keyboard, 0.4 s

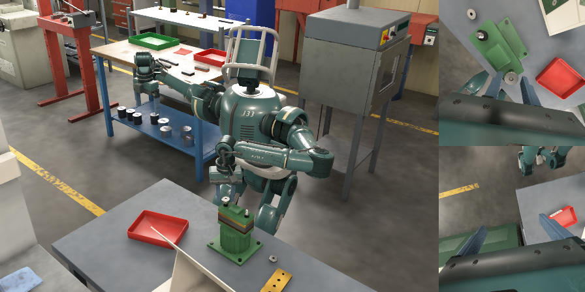R -300 702 1554, 0 100 0, 76 0 -65, 110. L 24 865 1141, 0 100 0, -100 0 -5, 38. Base. Camera 1867, 0 50 87, 100 0 0

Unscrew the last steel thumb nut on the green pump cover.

L> e49
